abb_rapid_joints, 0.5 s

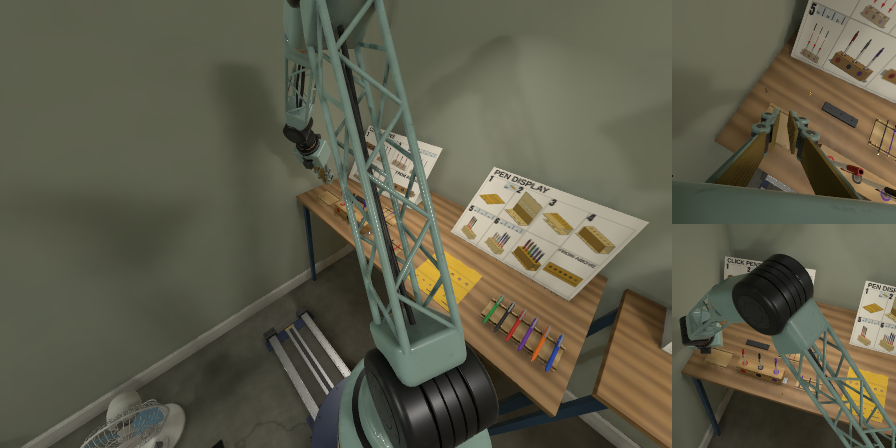R joints 19 38 104 -55 28 95, 807 -406 122, 18 -47 -86, -92 -39 3, 16. Torso joints 7. Camera 44 158 684, 58 -47 -67, -63 -78 0
MoveAbsJ [19.0,38.1,104.3,-55.0,28.4,94.9], vmax, fine, tool0;
g_MoveTo 16.2;
Set_torso [7.4];

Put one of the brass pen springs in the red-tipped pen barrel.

MoveAbsJ [24.7,44.7,94.3,-33.2,21.1,56.1], vmax, fine, tool0;
